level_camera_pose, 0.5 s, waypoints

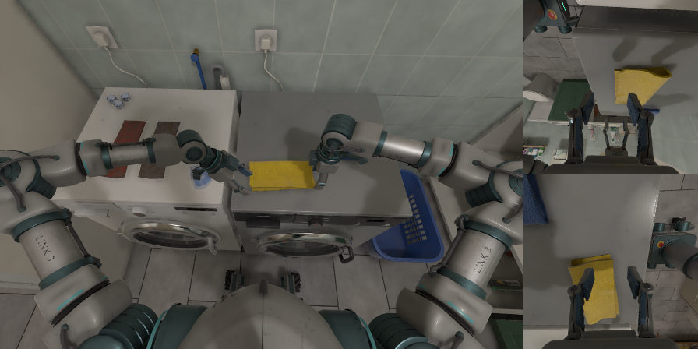R 177 628 340, -1 100 1, -3 1 -100, 55. L -47 628 321, 58 81 -3, 4 1 100, 55. Base. Head 2 61. Camera 1558, 0 87 49, 100 0 0
R544657335499600501497501400055 L488657330558581497504501600055 B500500500 E500500

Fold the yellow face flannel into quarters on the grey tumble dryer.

R544658337497600503523503403052 L482654324549587496511498599051
